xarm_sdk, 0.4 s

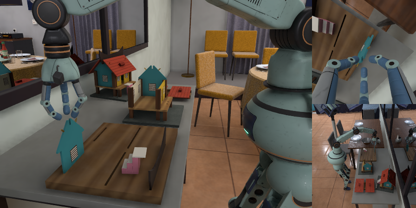R 626 251 157, 0 0 -100, 100 -1 0, 28, tips 0 -22 146, 19 11 147, -19 11 147. Base. Camera 281 782 388, 17 -93 -33, -98 -18 0
arm.set_servo_cartesian([625.6, 250.6, 157.1, -179.9, 0.0, 89.2])
arm.set_gripper_position(167)
arm.move_thumb(0.0, -22.0, 146.1)
arm.move_index(19.3, 10.8, 146.8)
arm.move_middle(-18.8, 11.0, 146.6)
base.move(0.0, 0.0, 0.0)

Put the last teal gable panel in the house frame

arm.set_servo_cartesian([624.8, 249.8, 112.4, -179.9, 0.0, 89.1])
arm.set_gripper_position(168)
arm.move_thumb(0.0, -21.8, 146.1)
arm.move_index(19.2, 10.7, 146.8)
arm.move_middle(-19.1, 11.1, 146.7)
base.move(0.0, -0.1, 0.0)
